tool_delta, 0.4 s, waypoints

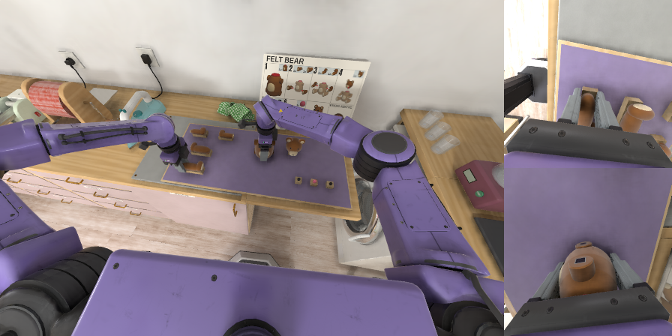R 49 582 453, 0 100 1, 2 -1 100, 79. L -272 576 369, 0 100 1, 16 -1 99, 28. Base. Head 6 58. Camera 616, 0 85 53, 100 0 0

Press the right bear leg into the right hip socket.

R511478440500525502490 L499500473501500499472 B500500500 E500500
